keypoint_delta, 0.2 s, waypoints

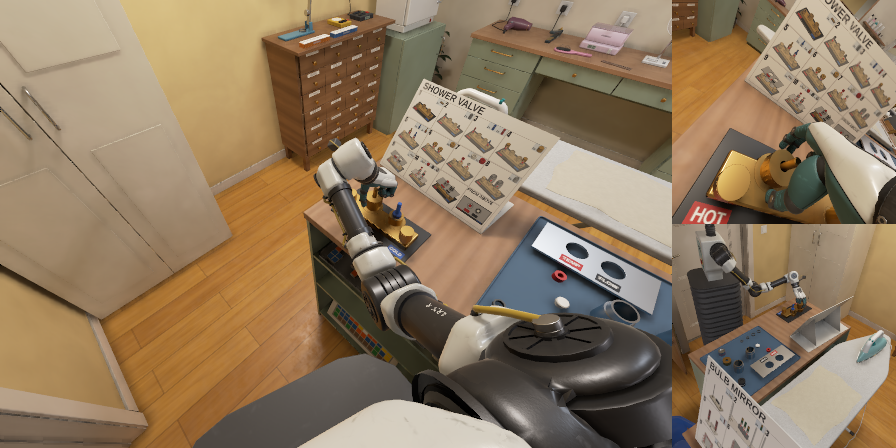R 115 576 573, -1 100 0, 81 1 59, 61, tips 15 9 124, 24 85 126, 7 85 126, -10 41 63, -21 39 58. Base. Head -25 50. Camera 643, 0 77 63, 100 0 0

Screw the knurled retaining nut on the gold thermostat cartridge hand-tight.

R501500500534500479466500523t500500500i500500500m500500500r500500501l500500500 B500500500 E500500
